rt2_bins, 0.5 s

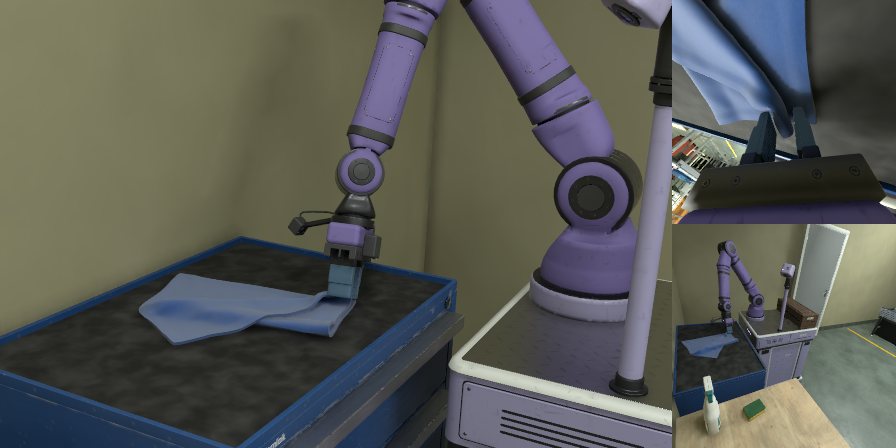R 554 215 992, -6 33 -94, 15 -93 -34, 24. Camera -49 1394 1481, 45 -85 -28, -88 -48 4

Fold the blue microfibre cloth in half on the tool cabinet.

0 137 143 156 122 124 145 164
